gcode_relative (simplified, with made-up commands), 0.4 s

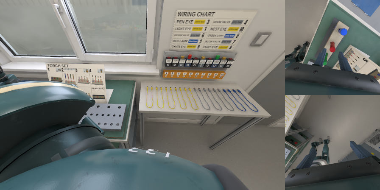R 380 -336 499, 0 0 -100, 0 -100 0, 110. L -26 802 204, 0 0 -100, 62 79 0, 40. Base. Head 38 44. Camera 94 50 583, 57 44 -70, 61 -79 0

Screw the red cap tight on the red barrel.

T2 G91 G1 X3.2 Y-29.0 Z49.1
